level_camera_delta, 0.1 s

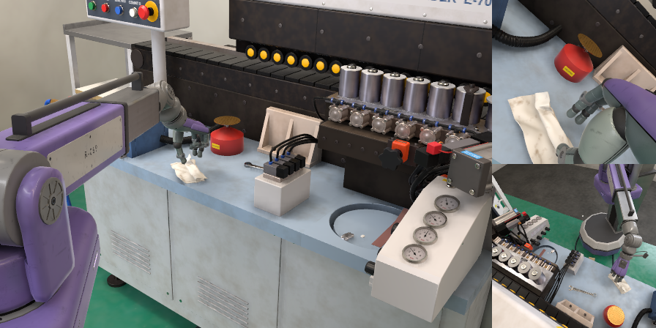R -141 574 1319, 3 100 4, 62 -5 78, 37, tips 15 22 122, 24 74 123, 6 74 123, -8 32 78, -18 33 70. Camera 669, 1 41 91, 100 -2 0

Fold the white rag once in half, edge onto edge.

R498505488500512499506t500496500i500504500m500504500r500499499l500500500
